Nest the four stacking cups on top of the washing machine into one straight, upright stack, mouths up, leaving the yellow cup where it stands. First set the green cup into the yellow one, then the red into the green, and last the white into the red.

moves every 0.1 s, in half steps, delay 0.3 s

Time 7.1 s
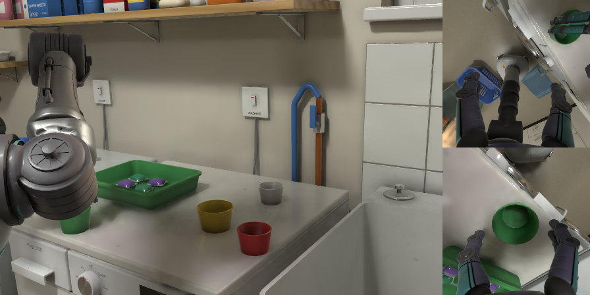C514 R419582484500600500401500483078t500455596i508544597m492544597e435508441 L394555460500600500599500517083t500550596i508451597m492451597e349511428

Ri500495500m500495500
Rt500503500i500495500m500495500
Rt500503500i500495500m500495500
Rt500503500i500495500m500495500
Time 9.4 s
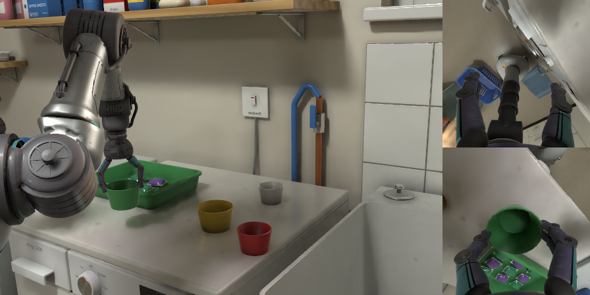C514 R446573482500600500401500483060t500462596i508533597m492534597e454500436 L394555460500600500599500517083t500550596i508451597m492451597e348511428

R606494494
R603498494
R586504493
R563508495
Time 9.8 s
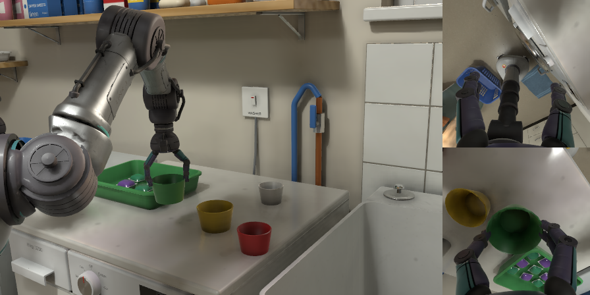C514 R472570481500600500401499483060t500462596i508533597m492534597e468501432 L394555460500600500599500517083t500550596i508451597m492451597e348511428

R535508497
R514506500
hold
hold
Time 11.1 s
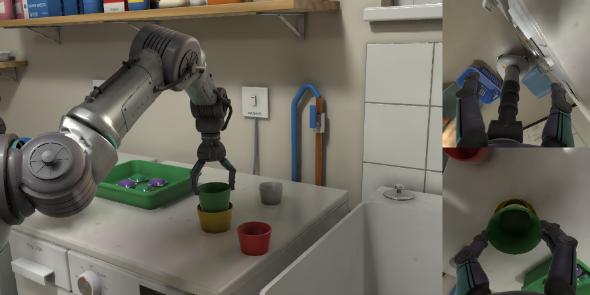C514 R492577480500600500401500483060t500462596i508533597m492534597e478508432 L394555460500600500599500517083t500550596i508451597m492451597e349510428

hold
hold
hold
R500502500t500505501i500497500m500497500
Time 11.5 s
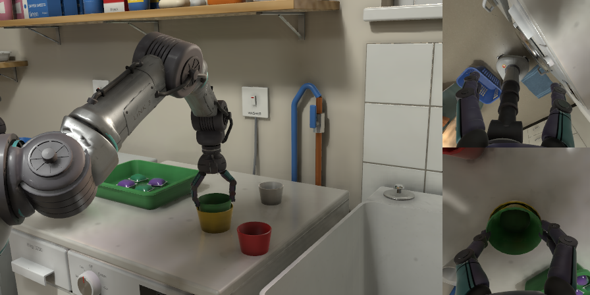C514 R492582480500600500401500483060t500462596i508533597m492533597e479511434 L394555460500600500599500517083t500550596i508451597m492451597e349510428

R500504500t500499500i500500501m500500501
Ri500501500m500501500
Rt500499500
Rt500499500i500501500m500501500
Rt500499500i500502500m500502500
Rt500496500i500505500m500505500
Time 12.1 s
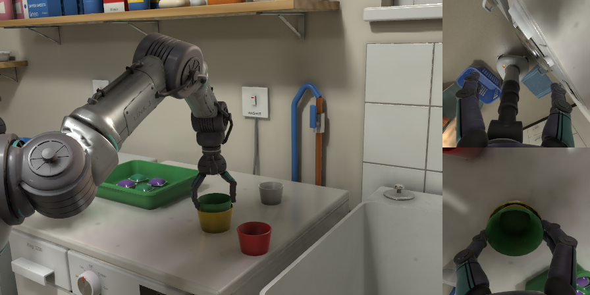C514 R492582480500600500401500483063t500460596i508534597m492535597e479511434 L394555460500600500599500517083t500550596i508451597m492451597e348511428

Rt500494500i500509500m500508500
Rt500496500
Rm500505500
R499498498
R499484498
R500468497
R511462485
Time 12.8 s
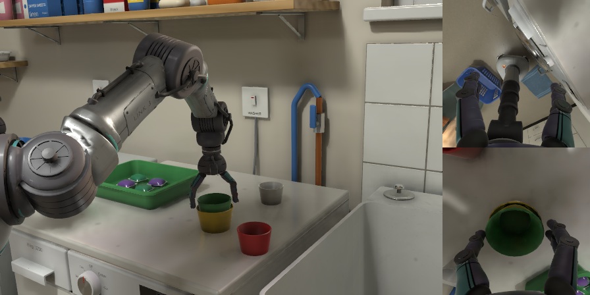C514 R492582480500600500401500483077t500455596i508543597m492543597e479511434 L394555460500600500599500517083t500550596i508451597m492451597e348510428

R523464467
R539476444
R550492426
R556506417
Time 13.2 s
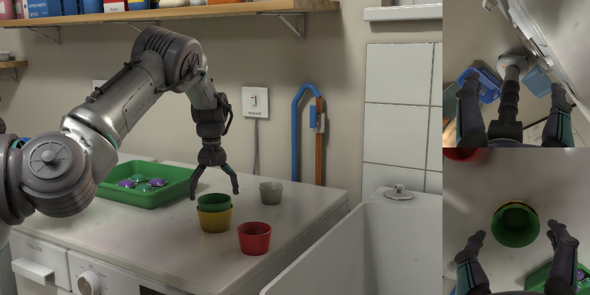C514 R493577478500600500401500483077t500455596i508544597m492544597e479508431 L394555460500600500599500517083t500550596i508451597m492451597e349511428

R556514419e524488451
R544520435e512494472
R530524452e506498488
R518518473e502500499
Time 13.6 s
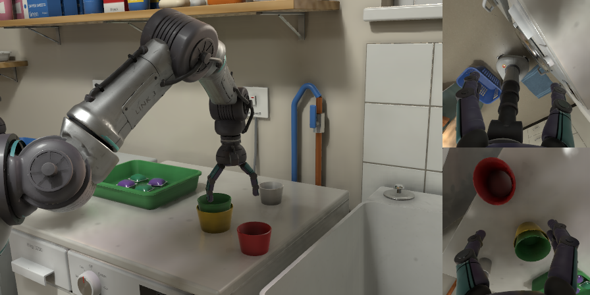C514 R503575464500600500401500483077t500455596i508544597m492544597e486503419 L394555460500600500599500517083t500550596i508451597m492451597e348511428

R508510490e497502507
Re494500509
R500502500
hold
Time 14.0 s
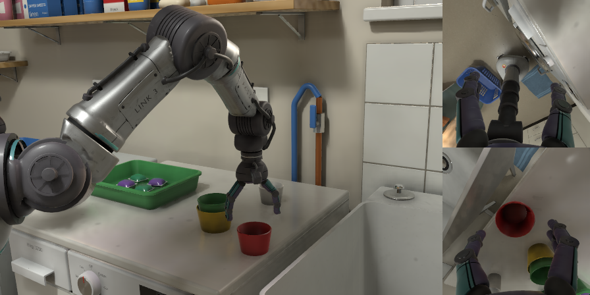C514 R511579453500600500401500483077t500455596i508544597m492544597e488502416 L394555460500600500599500517083t500550596i508451597m492451597e348510428

hold
hold
R500510500t500505501i500498500m500498500
R500522500t500506501i500496500m500496500
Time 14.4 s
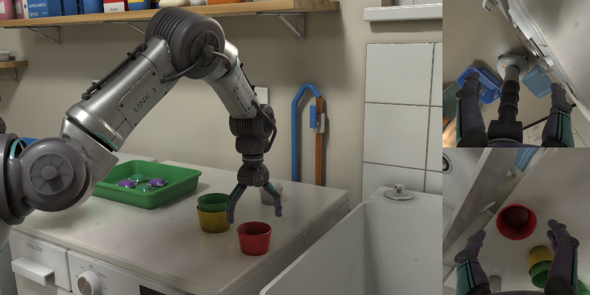C514 R511580453500600500401500483077t500455596i508544597m492544597e487502417 L394555460500600500599500517083t500550596i508451597m492451597e349510428

R499526498m500496500
R499524498t500503500i500496500m500496500
R500518500i500496500m500496500
R500512500t500501500i500496500m500496500
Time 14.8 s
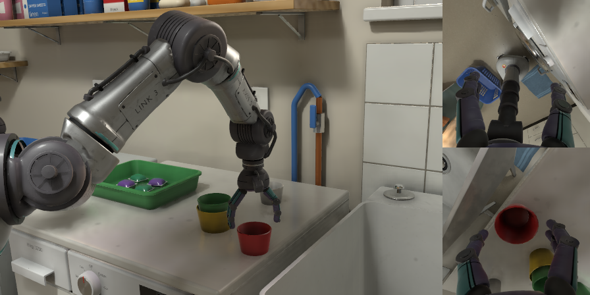C514 R511583453500600500401500483071t500459596i508541597m492541597e488503417 L394555460500600500599500517083t500550596i508451597m492451597e349510428

Rt500502500i500496500m500496500
Rt500503500i500496500m500496500
Ri500496500m500496500
Rt500503500i500496500m500496500
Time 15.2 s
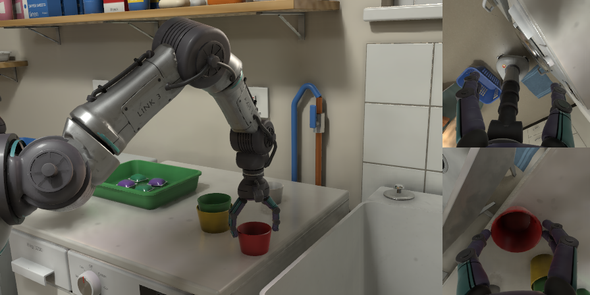C514 R511587453500600500401500483064t500461596i508537597m492537597e489505419 L394555460500600500599500517083t500550596i508451597m492451597e349510428

Rt500503500i500496500m500496500
Rt500503500i500496500m500496500
Rt500498500i500496500m500501500
Rt500501500i500499500m500499500
Rt500507500i500497500m500496500
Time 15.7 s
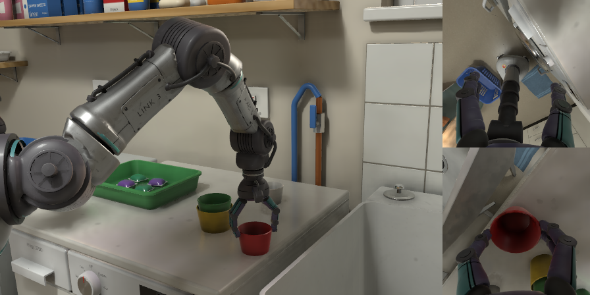C514 R511587453500600500401500483057t500464596i508532597m492533597e489506419 L394555460500600500599500517083t500550596i508451597m492451597e349510428

Rt500510500i500496500m500494500
R498498501t500510500i500495500m500493500
R498486501i500494500
R498472504t500508500
R489452515i500493500
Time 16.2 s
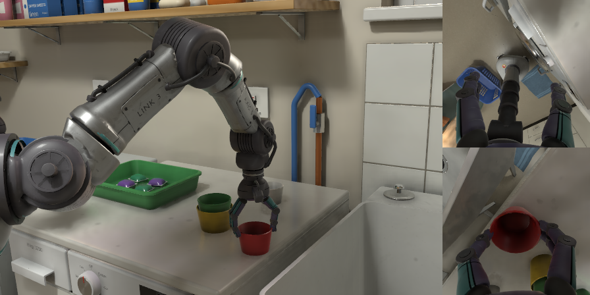C514 R511587453500600500401500483055t500465596i508531597m492532597e489506419 L394555460500600500599500517083t500550596i508451597m492451597e349510428

R479434532m500493500
R465432551
R453438569
R447452581
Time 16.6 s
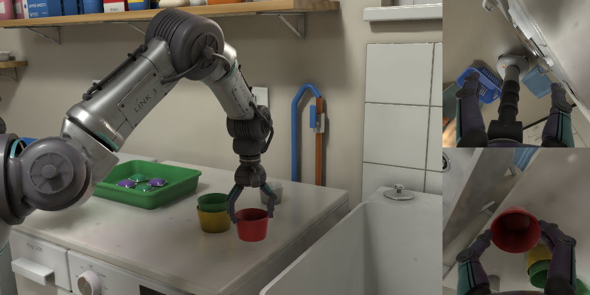C514 R509579455500600500401500483055t500466596i508531597m492532597e487503418 L394555460500600500599500517083t500550596i508451597m492451597e349510428

R445470582
R454494567
R467512547
R482514527
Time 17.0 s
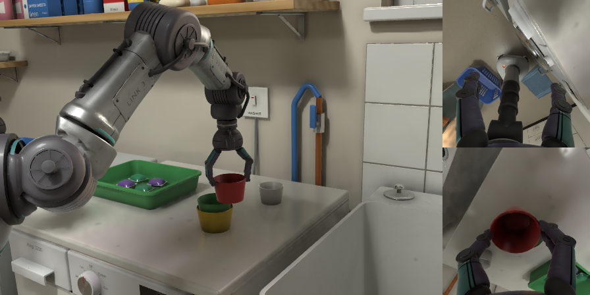C514 R499567471500600500401500483055t500466596i508531597m492532597e479500424 L394555460500600500599500517083t500550596i508451597m492451597e349510428

R494510509
hold
hold
hold
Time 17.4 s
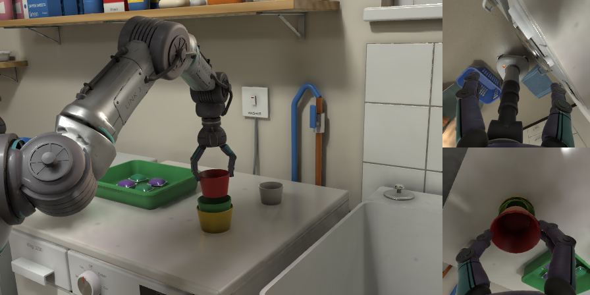C514 R493569480500600500401500483055t500466596i508531597m492532597e475504432 L394555460500600500599500517083t500550596i508451597m492451597e349510428

R500506500
R499514498
R499526498
R499536498e496514512
R500534500
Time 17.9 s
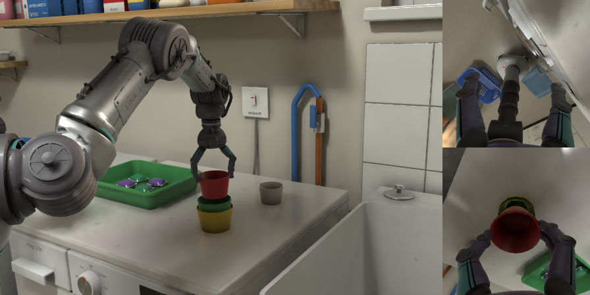C514 R493569480500600500401500483055t500466596i508531597m492532597e475504432 L394555460500600500599500517083t500550596i508451597m492451597e348510428

R500526500
R500514500
hold
hold
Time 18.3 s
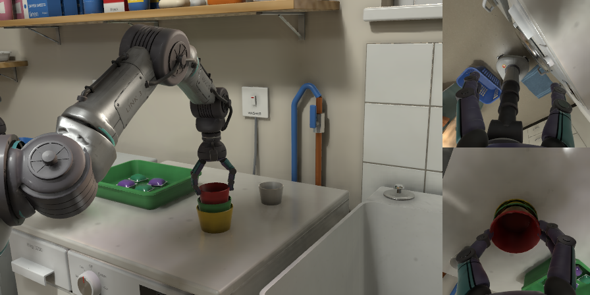C514 R493576480500600500401500483055t500466596i508531597m492532597e474507434 L394555460500600500599500517083t500550596i508451597m492451597e349511428

R500502500t500506500i500495500m500495500
Rt500502500i500498500m500498500
Rt500499500i500501500m500501500
R500502500
Rt500499500i500501500m500501500
Rt500499500i500501500m500501500
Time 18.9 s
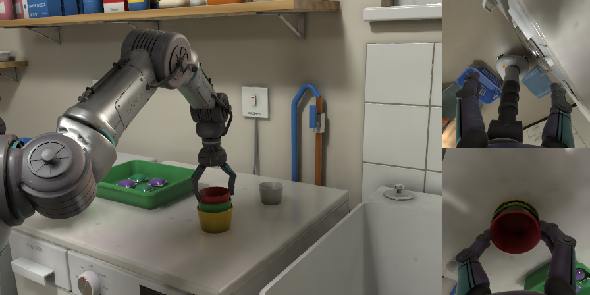C514 R493578480500600500401500483056t500465596i508531597m492532597e475508435 L394555460500600500599500517083t500550596i508451597m492451597e349511428

Rt500497500i500503500m500503500
Rt500494500i500508500m500507500
Rt500495500
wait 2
R499482498
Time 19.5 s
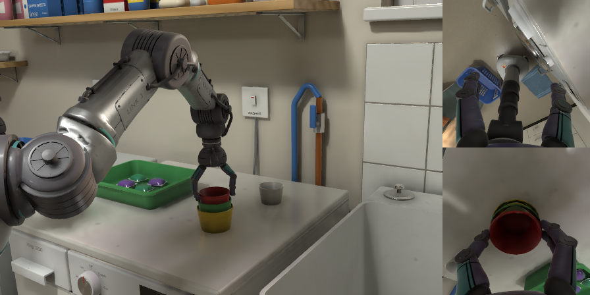C514 R493578480500600500401500483063t500462596i508535597m492536597e475508435 L394555460500600500599500517083t500550596i508451597m492451597e349511428

R500466500502500499500
R509466509507504500500
R519474516513510498500
R527482525521516495500
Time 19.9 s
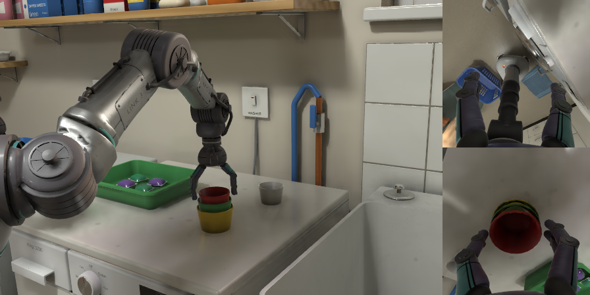C514 R493577480500600500401500483070t500458596i508540597m492540597e475507434 L394555460500600500599500517083t500550596i508451597m492451597e349511428

R532490531525520494500
R535496536528520495500i500501500
R535500536528520495500
R534502535528522495500
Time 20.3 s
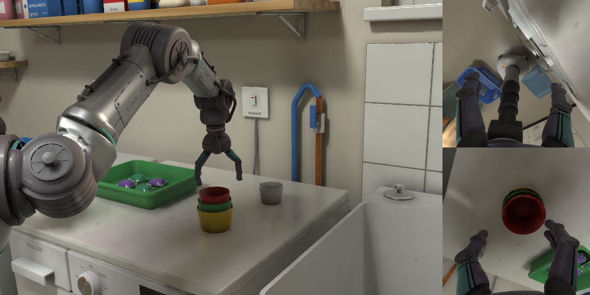C514 R496571483502600510401503490071t500458596i508540597m492540597e475506432 L394555460500600500599500517083t500550596i508451597m492451597e349511428

R536504534528522495500
R536506534528520495500
R535506536530520494500
R535510536528522495500
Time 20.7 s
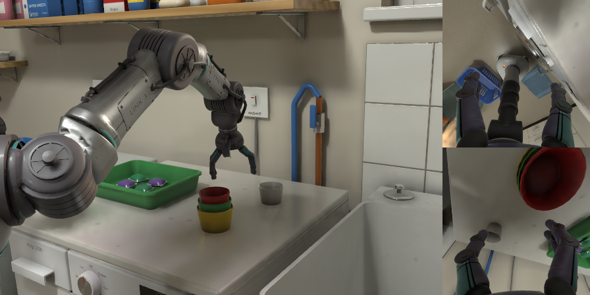C514 R504571492509595529401507508071t500458596i508541597m492540597e478508433 L394555460500600500599500517083t500550596i508451597m492451597e349511428

R533510536528522495500
R533510536527520493500
R535512536527520493500
R535516536528522495500
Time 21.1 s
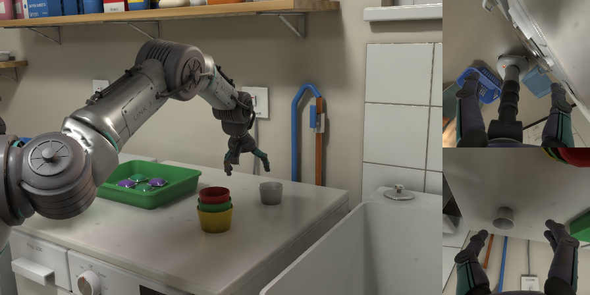C514 R512573500518586547403507525071t500458596i508541597m492540597e480513435 L394555460500600500599500517083t500550596i508451597m492451597e349511428

R533518533528520495500
R528518526524516496500
R521516519518512497500
R511512512510508498500
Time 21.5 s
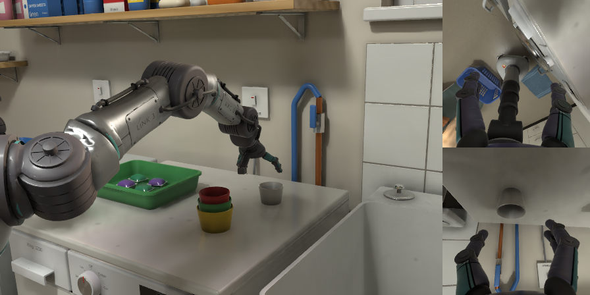C514 R519575508530574560409504541071t500458596i508541597m492540597e480522439 L394555460500600500599500517083t500550596i508451597m492451597e349511428

R505508507
hold
hold
R499500498
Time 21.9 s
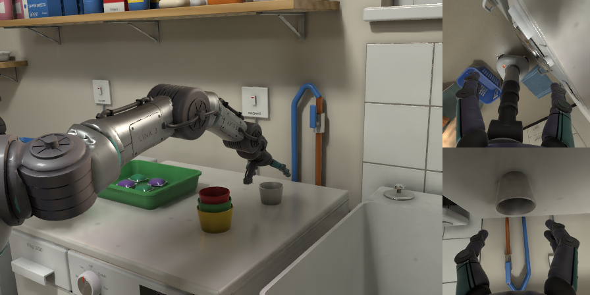C514 R524579513538565566414500550071t500458596i508541597m492540597e480530441 L394555460500600500599500517083t500550596i508451597m492451597e349511428

hold
hold
R501514502t500502500i500499500m500499500
R500530503t500505500i500496500m500495500
R500536503t500505500
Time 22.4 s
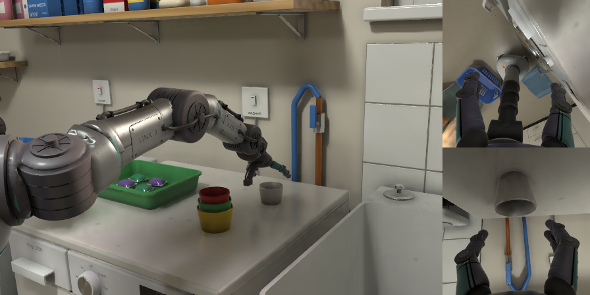C514 R524579513538564566414500550071t500458596i508541597m492540597e480531441 L394555460500600500599500517083t500550596i508451597m492451597e349511428

R500534500t500504500i500496500m500495500
R500524500i500496500m500495500
R500514500t500502500i500496500m500495500
R500508500t500502500i500496500m500495500
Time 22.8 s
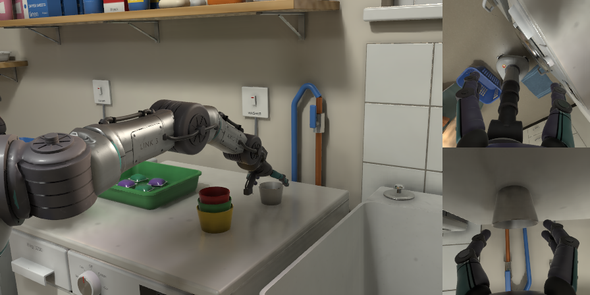C514 R524586514538565566414500550063t500462596i508538597m492536597e480536442 L394555460500600500599500517083t500550596i508451597m492451597e349511428

Rt500503500i500496500m500495500
Rt500503500i500496500m500495500
Rt500503500i500496500m500495500
Rt500502500i500496500m500499500
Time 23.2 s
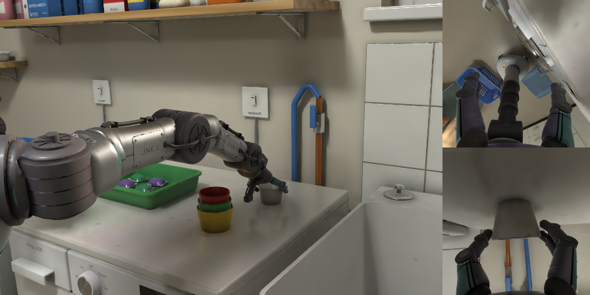C514 R524589514538565566414500550057t500465596i508534597m492531597e480540442 L394555460500600500599500517083t500550596i508451597m492451597e349511428

Rt500499500i500496500
Ri500495500
Rt500501500i500500499
Rt500508500i500498500m500496500
Rt500512500i500497500m500494500
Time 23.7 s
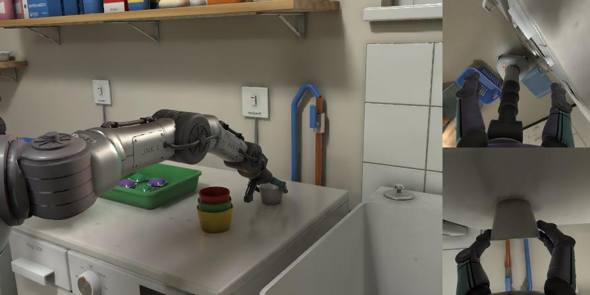C514 R524589514538565566414500550053t500465596i508529597m492529597e480540442 L394555460500600500599500517083t500550596i508451597m492451597e349511428

R499496498t500510500i500495500
R499488498i500493500m500493500
R495476496i500492499m500492499
R486458488
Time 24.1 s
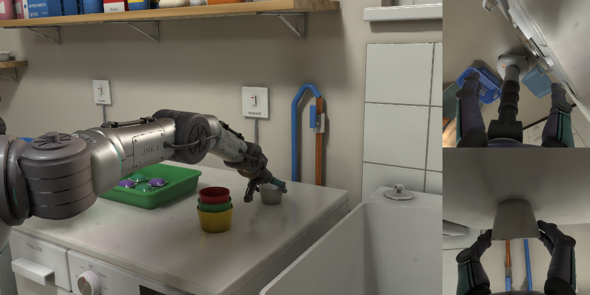C514 R524589514538565566414500550050t500468596i508530597m492529597e480540442 L394555460500600500599500517083t500550596i508451597m492451597e349511428

R476444476
R462440460
R454444449
R447450442
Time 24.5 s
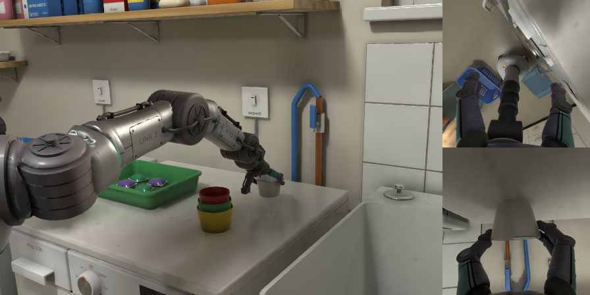C514 R522582512538564566414500550050t500467596i508528597m492528597e480532442 L394555460500600500599500517083t500550596i508451597m492451597e349511428

R442458438i500495500m500494500
R440464435
R438470433
R438480433e467446460
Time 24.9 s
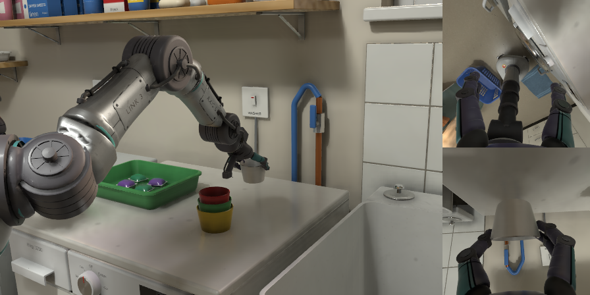C514 R512570501539564566414500550050t500467596i508528597m492528597e475510436 L394555460500600500599500517083t500550596i508451597m492451597e349511428

R440488435
R448502446
R464512462
R481514479
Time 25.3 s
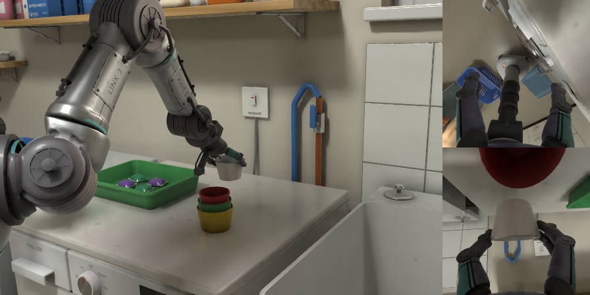C514 R499564486539564566414500551050t500467596i508529597m492528597e466495427 L394555460500600500599500517083t500550596i508451597m492451597e349511428

R493508493
R497504500
R500502500
hold
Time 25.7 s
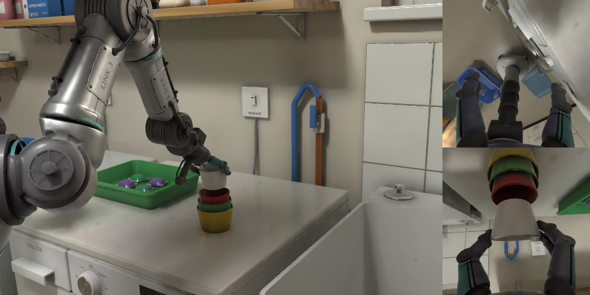C514 R492566479539564566414500551050t500467596i508529597m492528597e463492424 L394555460500600500599500517083t500550596i508451597m492451597e349511428

hold
hold
R501504502497500502500
R501510504495500503500
R500522503
